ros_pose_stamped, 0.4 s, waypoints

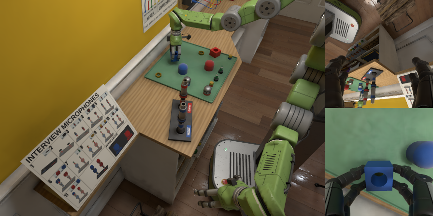R 590 -364 63, 0 0 -100, -29 96 0, 46, tips 19 -31 146, 18 31 146, -18 31 146, -18 -31 146. L 304 502 181, 26 -43 -87, 85 52 0, 126, tips 18 74 147, 18 -74 147, -18 -74 147, -18 74 147. Base. Camera 435 830 946, 12 -64 -76, -98 -20 0
right_pose: {position: {x: 0.5902, y: -0.3635, z: 0.0631}, orientation: {x: 0.145, y: -0.989, z: 0.001, w: 0.000}}
right_gripper: {position: 0.0461}
right_thumb: {thumb_x: 0.0185, thumb_y: -0.0306, thumb_z: 0.1463}
right_index: {index_x: 0.0184, index_y: 0.0315, index_z: 0.1462}
right_middle: {middle_x: -0.0184, middle_y: 0.0313, middle_z: 0.1465}
right_ring: {ring_x: -0.0184, ring_y: -0.0308, ring_z: 0.1464}
left_pose: {position: {x: 0.3039, y: 0.5023, z: 0.1814}, orientation: {x: 0.471, y: 0.843, z: -0.125, w: 0.227}}
left_gripper: {position: 0.1261}
left_thumb: {thumb_x: 0.0184, thumb_y: 0.0740, thumb_z: 0.1466}
left_index: {index_x: 0.0184, index_y: -0.0741, index_z: 0.1465}
left_middle: {middle_x: -0.0184, middle_y: -0.0741, middle_z: 0.1465}
left_ring: {ring_x: -0.0184, ring_y: 0.0741, ring_z: 0.1465}
base: {forward: 0.0000, left: 0.0000, turn_left: 0.000}

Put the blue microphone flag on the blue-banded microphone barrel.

right_pose: {position: {x: 0.5868, y: -0.3517, z: 0.1238}, orientation: {x: 0.133, y: -0.991, z: 0.000, w: -0.001}}
right_gripper: {position: 0.0311}
right_thumb: {thumb_x: 0.0185, thumb_y: -0.0119, thumb_z: 0.1408}
right_index: {index_x: 0.0184, index_y: 0.0046, index_z: 0.1377}
right_middle: {middle_x: -0.0184, middle_y: 0.0044, middle_z: 0.1381}
right_ring: {ring_x: -0.0184, ring_y: -0.0041, ring_z: 0.1380}
left_pose: {position: {x: 0.3040, y: 0.5022, z: 0.1814}, orientation: {x: 0.471, y: 0.843, z: -0.125, w: 0.227}}
base: {forward: 0.0001, left: 0.0001, turn_left: 0.000}
